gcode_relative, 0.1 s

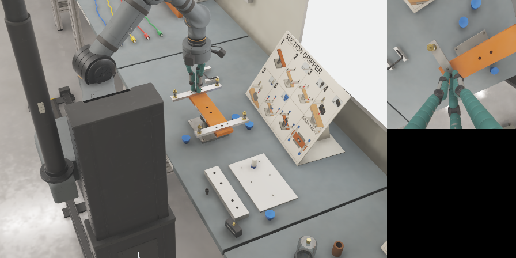R 295 -406 118, 0 -1 -100, -98 -21 0, 10. Base. Camera -1055 227 1273, 67 -31 -67, -41 -91 0

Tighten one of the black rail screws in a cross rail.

G91 G1 X0.0 Y0.0 Z0.0 A0.0 B0.0 C0.0 S23.5
